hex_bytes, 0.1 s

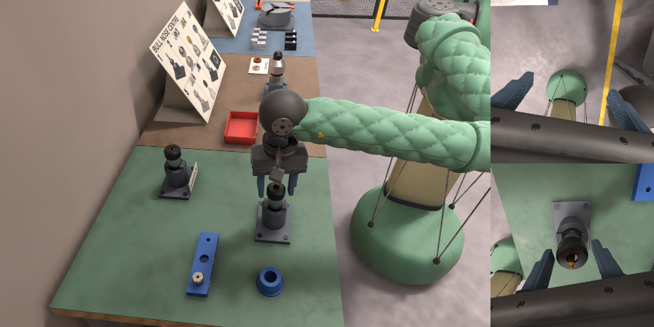R 64 555 500, 0 100 0, -100 0 -9, 56. L 679 398 404, 0 100 0, -94 0 35, 110. Camera 677, -1 69 73, 100 1 0

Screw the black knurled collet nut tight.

8058027F57F37FD5927CD800800800800800800000
